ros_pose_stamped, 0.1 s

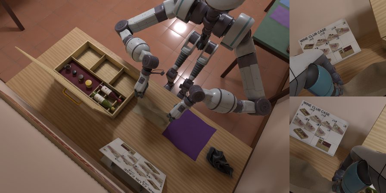R 685 -94 997, 11 14 -98, 99 -2 11, 0, tips 21 45 154, 30 63 155, 5 59 154. L 688 150 999, 11 -15 -98, -99 -1 -11, 0, tips 20 -46 154, 29 -63 155, 6 -57 153. Base. Camera 1156 166 2197, -36 -18 -91, -59 80 8
right_pose: {position: {x: 0.6849, y: -0.0940, z: 0.9974}, orientation: {x: -0.710, y: -0.699, z: -0.089, w: 0.010}}
right_gripper: {position: 0.0000}
right_thumb: {thumb_x: 0.0212, thumb_y: 0.0449, thumb_z: 0.1542}
right_index: {index_x: 0.0298, index_y: 0.0633, index_z: 0.1551}
right_middle: {middle_x: 0.0054, middle_y: 0.0592, middle_z: 0.1539}
left_pose: {position: {x: 0.6879, y: 0.1496, z: 0.9987}, orientation: {x: 0.704, y: -0.705, z: 0.090, w: 0.013}}
left_gripper: {position: 0.0000}
left_thumb: {thumb_x: 0.0204, thumb_y: -0.0458, thumb_z: 0.1537}
left_index: {index_x: 0.0294, index_y: -0.0629, index_z: 0.1549}
left_middle: {middle_x: 0.0056, middle_y: -0.0573, middle_z: 0.1529}
base: {forward: 0.0000, left: 0.0000, turn_left: 0.000}

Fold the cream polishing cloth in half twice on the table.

right_pose: {position: {x: 0.6804, y: -0.0940, z: 1.0214}, orientation: {x: -0.711, y: -0.696, z: -0.098, w: 0.000}}
right_thumb: {thumb_x: 0.0231, thumb_y: 0.0608, thumb_z: 0.1495}
right_index: {index_x: 0.0291, index_y: 0.0521, index_z: 0.1508}
right_middle: {middle_x: 0.0058, middle_y: 0.0563, middle_z: 0.1524}
left_pose: {position: {x: 0.6844, y: 0.1496, z: 1.0208}, orientation: {x: 0.702, y: -0.705, z: 0.099, w: 0.004}}
left_thumb: {thumb_x: 0.0221, thumb_y: -0.0609, thumb_z: 0.1494}
left_index: {index_x: 0.0289, index_y: -0.0522, index_z: 0.1508}
left_middle: {middle_x: 0.0057, middle_y: -0.0570, middle_z: 0.1527}
base: {forward: 0.0000, left: -0.0002, turn_left: 0.000}
